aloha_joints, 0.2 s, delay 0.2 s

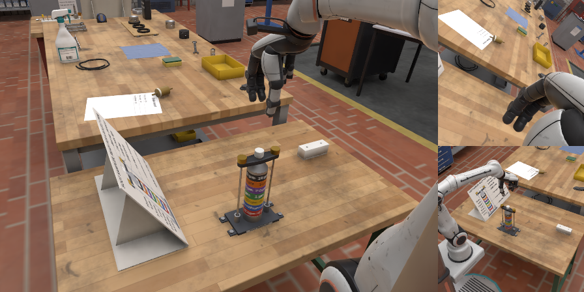R joints 11 -19 115 -9 54 -23, 525 -58 395, 0 0 -100, 100 -9 0, 60, tips 21 26 176, 34 107 178, 9 107 178, -14 57 94, -30 56 84. Torso joints 505. Base. Camera -100 295 725, 78 -30 -55, -34 -94 3
[0.199, -0.324, 2.008, -0.165, 0.950, -0.399, 0.44, 0.021, 0.026, 0.176, 0.034, 0.107, 0.178, 0.009, 0.107, 0.178, -0.014, 0.057, 0.094, -0.030, 0.056, 0.084, 0.505, 0.000, 0.000, 0.000]

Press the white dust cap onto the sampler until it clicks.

done
